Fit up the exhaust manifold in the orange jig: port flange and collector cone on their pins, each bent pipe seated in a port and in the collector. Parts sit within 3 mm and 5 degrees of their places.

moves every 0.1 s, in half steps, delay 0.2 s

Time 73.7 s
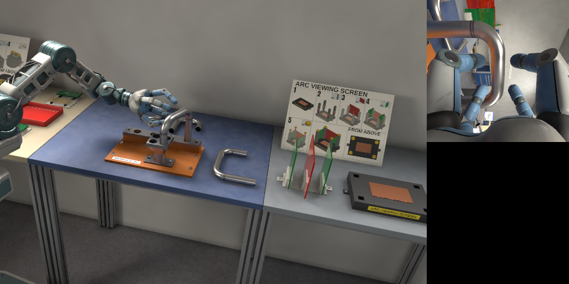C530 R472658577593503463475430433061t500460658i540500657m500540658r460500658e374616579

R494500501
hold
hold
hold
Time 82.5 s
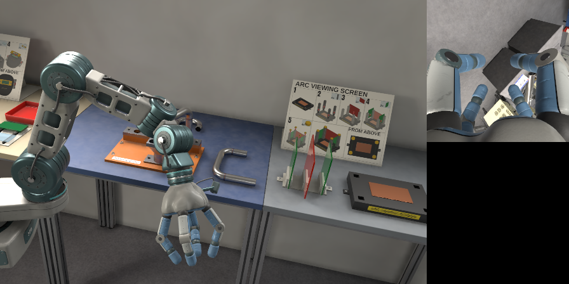C530 R507663414527579445487446417061t500460658i540500657m500540658r460500658e425585459

B542504579
B541503575
B539503572
R499500498 B537503571
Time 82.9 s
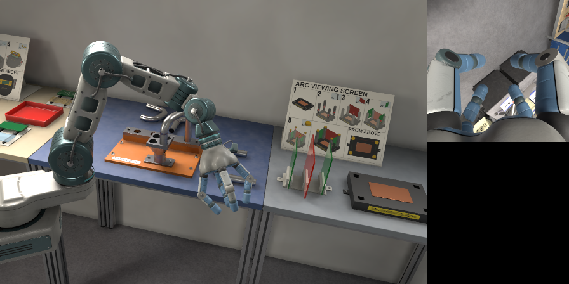C530 R528663461540579453509446416061t500460658i540500657m500540658r460500658e438585484

B535503566
B533503560
B530502554
R499500498 B526502547
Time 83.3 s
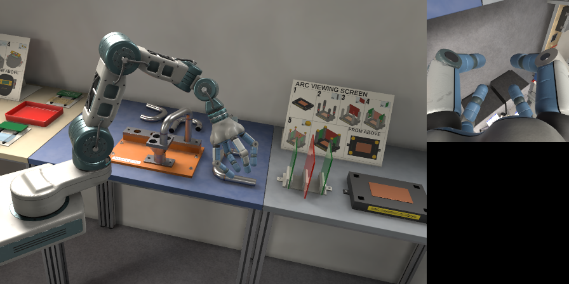C530 R537663505549579463527446420061t500460658i540500657m500540658r460500658e444585508

B522502541
B519502535
R501500497 B515501527
R501500497 B510501520
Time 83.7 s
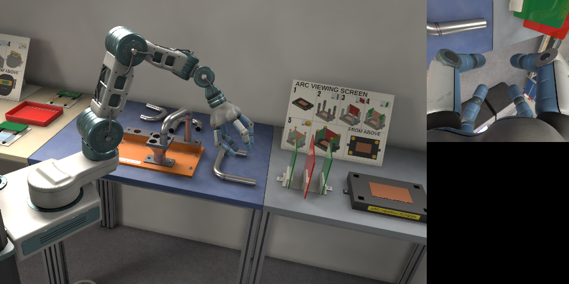C530 R537663534554579471538446425061t500460658i540500657m500540658r460500658e445585526

B506501513
R500498496
hold
hold
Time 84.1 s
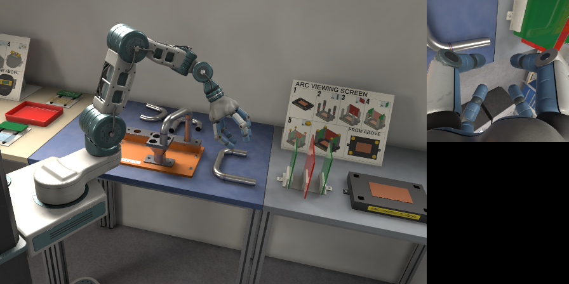C530 R537663544556579473542446427061t500460658i540500657m500540658r460500658e445585533

hold
R499500503
hold
hold
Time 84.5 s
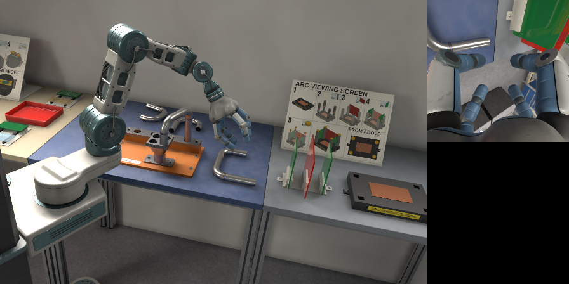C530 R537663544556579473542446427061t500460658i540500657m500540658r460500658e445585533

hold
hold
B500500500
B505500505
B516500516
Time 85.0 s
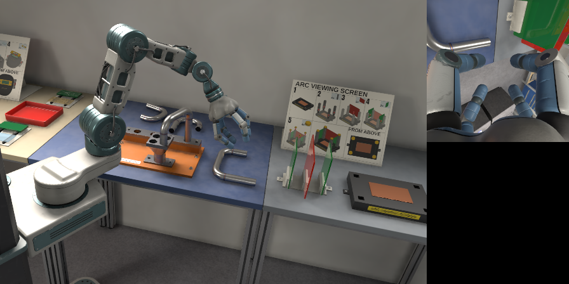C530 R537663545556579474542446427061t500460658i540500657m500540658r460500658e444585533

B524500524
B522500518
B512500505
hold
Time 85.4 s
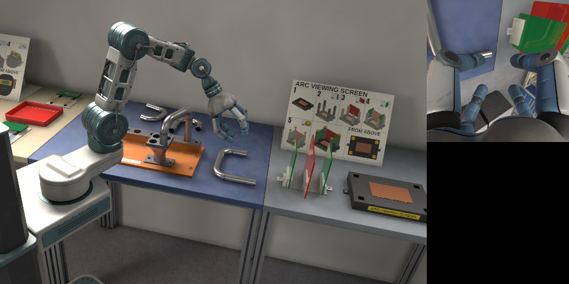C530 R536663558557579477546446430061t500460658i540500657m500540658r460500658e444585540

hold
hold
hold
hold
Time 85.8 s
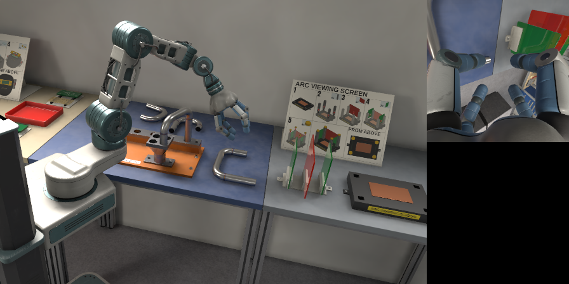C530 R538663560557579477546446430061t500460658i540500657m500540658r460500658e446585543

hold
hold
hold
hold
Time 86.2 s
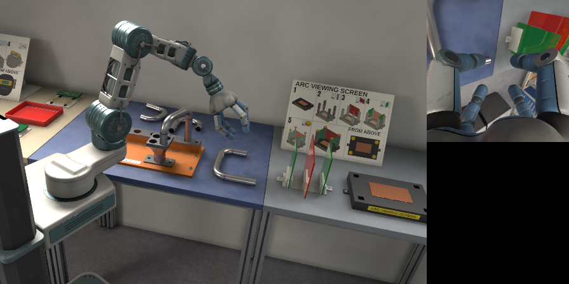C530 R537663561557579477546446430061t500460658i540500657m500540658r460500658e446585543

R495500513497496503500
R487500530495492509500
R478502554492482517500
R470508572489474525500
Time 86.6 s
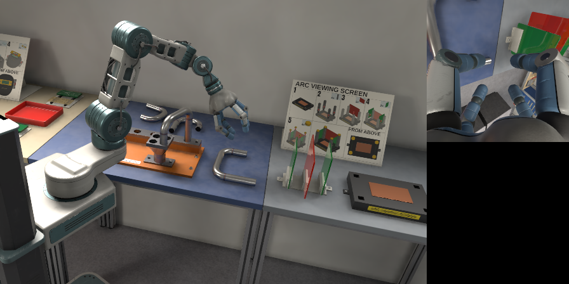C530 R537663562557579477548446431061t500460658i540500657m500540658r460500658e446585544

R470520585485466531500
R472532591485460535500
R470542592487458536500
R465546590489458535500
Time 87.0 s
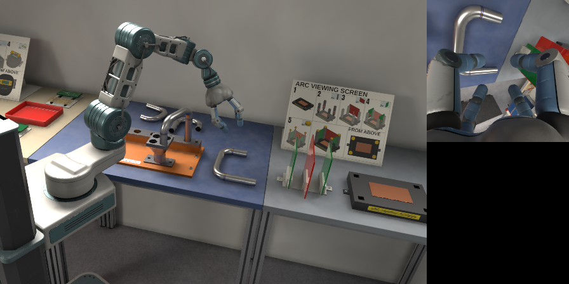C530 R531665576547586480567450446061t500460658i540500657m500540658r460500658e448588550

R453546593492460532500
R443540595495462528500
R435530592496464526500
R429520588498464525500
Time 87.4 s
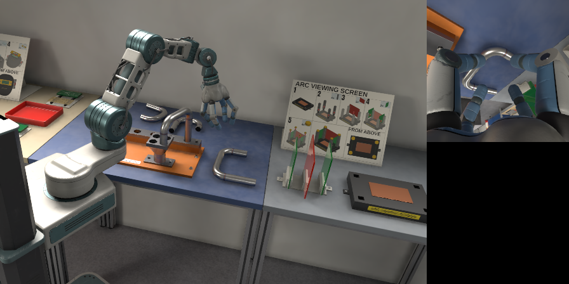C530 R522675596530594483590466474061t500460658i540500657m500540658r460500658e454595561

R421516585501464526500
R417514580502466525500
R409512577504466524500
R407512576504464524500
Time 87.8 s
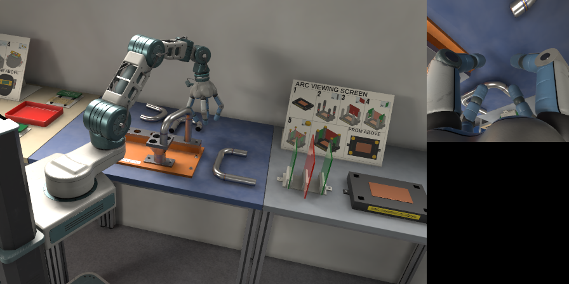C530 R506680614516598487599484500061t500460658i540500657m500540658r460500658e452602570

R409518575506464524500
R416526576508466523500
R428532569507470521500
R441534559507476516500
